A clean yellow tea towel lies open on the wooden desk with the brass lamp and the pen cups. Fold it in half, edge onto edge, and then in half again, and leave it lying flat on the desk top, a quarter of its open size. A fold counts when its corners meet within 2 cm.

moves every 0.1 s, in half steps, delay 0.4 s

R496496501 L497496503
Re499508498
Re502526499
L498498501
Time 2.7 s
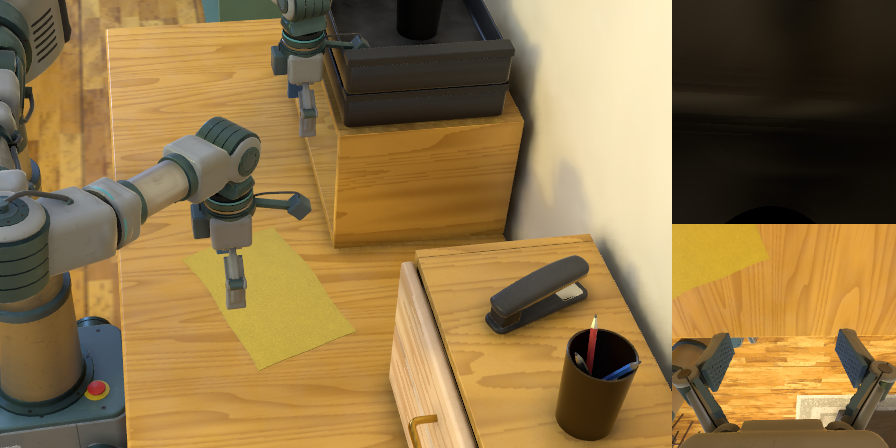C541 R476765523500600501520501402096e422698464 L498765617500600501521501402096e455714684

Re502514499
Re502512496
R497498503
Re504500499
hold
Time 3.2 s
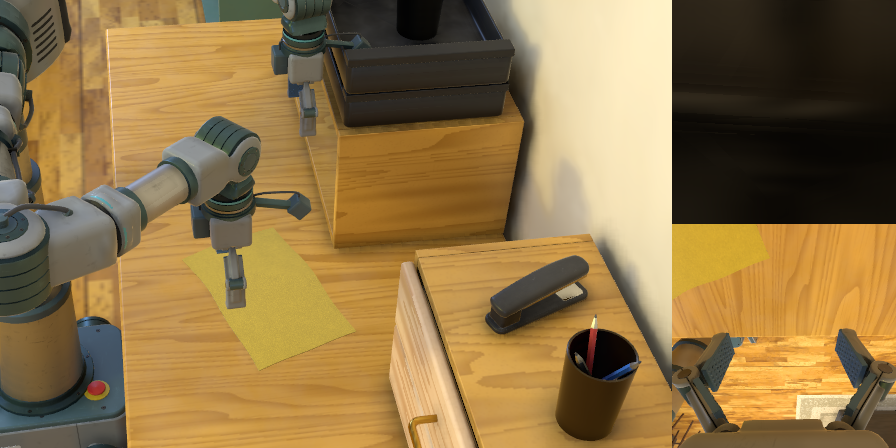C541 R476765523500600501520501402096e422702464 L498765617500600501521501402096e455714684

hold
hold
hold
B499498501
B493492506
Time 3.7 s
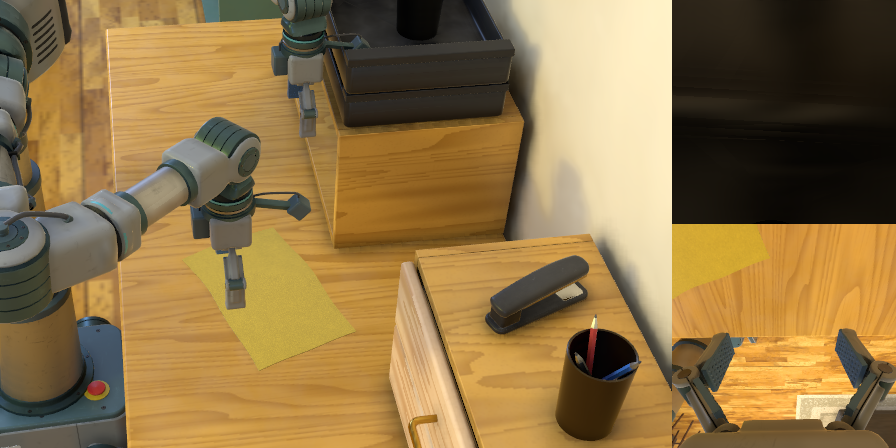C541 R476765523500600501520501402096e422704464 L498765617500600501521501402096e455714684

B485482514
B476472522
B470463528
B464456533
B461453536
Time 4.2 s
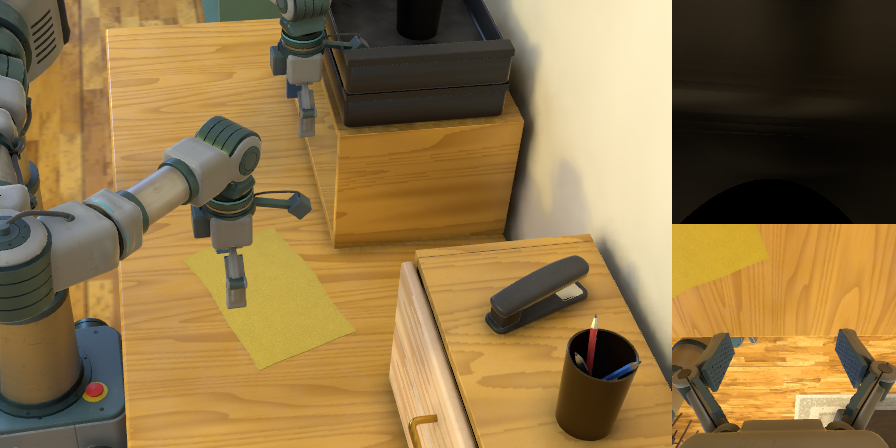C541 R475764522500600500523500403096e422705460 L495765616499600500523500403096e451714681

L500498494 B460452538
B461453537
B464457534
B470464529
B477473522
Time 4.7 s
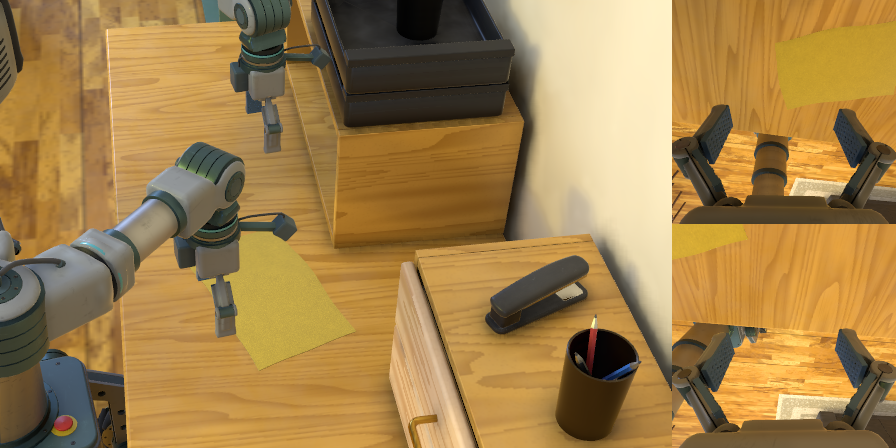C541 R471765506500600501534501406096e426705440 L480765602500600501534501406096e428714662

B485483514
hold
hold
hold
hold
